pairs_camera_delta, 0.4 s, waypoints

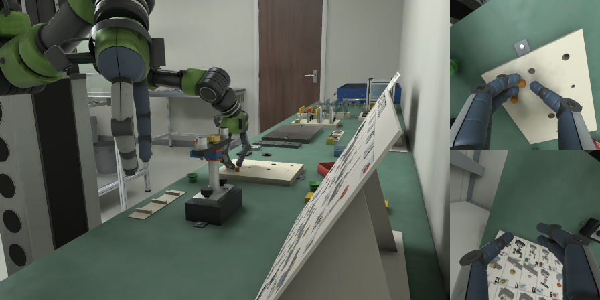R -110 6 435, 3 97 23, -12 -22 97, 38, tips 0 -28 145, 12 27 147, -12 27 147. L 28 36 1068, 0 98 20, 80 -13 58, 16, tips 0 17 145, 12 -16 147, -12 -17 146. Base. Camera 313, -3 -97 -23

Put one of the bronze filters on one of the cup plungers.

R: position x=+0 y=+0 z=+0 thumb thumb_x=+0 thumb_y=+0 thumb_z=+1 index index_x=+0 index_y=+0 index_z=+0 middle middle_x=+0 middle_y=+0 middle_z=+0 | L: position x=+0 y=+0 z=+0 rotation rx=+0.1 ry=-0.1 rz=+0.5 grip=-7 thumb thumb_x=+0 thumb_y=+1 thumb_z=+0 index index_x=+0 index_y=+9 index_z=-1 middle middle_x=+0 middle_y=+5 middle_z=+0 | base forward=+0 left=+0 turn_left=+0.0
